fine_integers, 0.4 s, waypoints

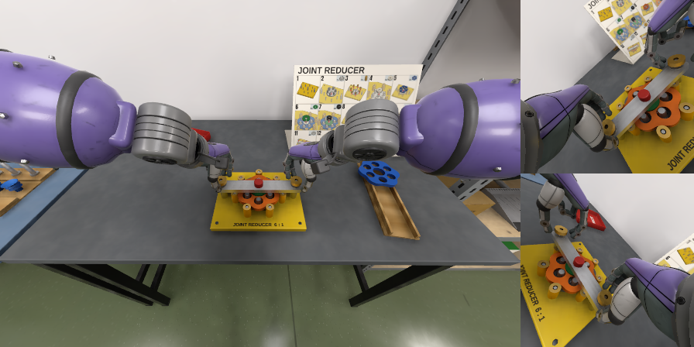R 488 -98 83, 0 0 -100, 88 47 0, 40, tips 15 19 124, 24 74 126, 6 74 125, -10 41 66. L 489 97 84, 0 1 -100, -97 22 0, 40, tips 15 -19 124, 24 -74 125, 6 -74 125, -10 -40 66. Base. Head 0 45. Camera 182 -1 414, 71 0 -71, 0 -100 0
48791,-9766,8256,-16190,-26872,16,3994,1471,1941,12415,2378,7447,12559,634,7422,12542,-975,4061,6560,48948,9740,8435,-19552,24513,98,4047,1496,-1877,12400,2375,-7400,12484,643,-7448,12502,-1001,-4048,6590,0,0,0,-8,7849

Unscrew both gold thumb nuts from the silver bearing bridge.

48880,-9569,8340,-23682,-20609,-15,3994,1463,1911,12416,2390,7470,12577,577,7494,12539,-977,4060,6569,48951,9965,8362,-11228,29349,110,4042,1503,-1869,12399,2376,-7453,12533,654,-7468,12494,-1003,-4048,6600,-1,-3,1,14,7839
